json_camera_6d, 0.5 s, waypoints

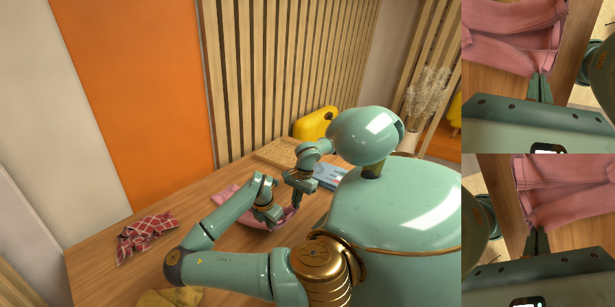R 251 198 832, -12 94 32, -66 -31 68, 3. L 139 250 755, 27 74 61, 66 32 -68, 2. Base. Camera 1477, -6 -87 -50
{"right": {"position": [0.251, 0.198, 0.832], "rotation": [-0.741, 0.134, -0.658, -0.662, -0.314, 0.680], "gripper": 0.003}, "left": {"position": [0.139, 0.250, 0.755], "rotation": [0.704, -0.586, 0.402, 0.657, 0.323, -0.681], "gripper": 0.002}, "base": [0.000, 0.000, 0.000]}

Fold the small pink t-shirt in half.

{"right": {"position": [0.246, 0.134, 0.796], "rotation": [-0.748, 0.125, -0.651, -0.657, -0.276, 0.702], "gripper": 0.000}, "left": {"position": [0.136, 0.186, 0.719], "rotation": [0.694, -0.587, 0.417, 0.656, 0.276, -0.702], "gripper": 0.000}, "base": [0.000, -0.001, 0.000]}
